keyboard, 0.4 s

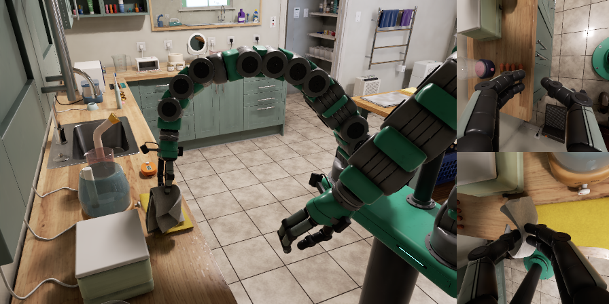R -203 547 859, -10 91 -41, -40 34 85, 5, tips 0 -27 144, 12 -6 144, -12 -5 144. L 129 464 516, -50 85 17, 84 42 34, 25, tips 0 22 145, 12 -20 146, -12 -21 146. Camera 1527, -1 44 90, 100 1 0

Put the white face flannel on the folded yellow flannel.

R> a2 f4 w11 i1 q1 l2 x5 L> x1
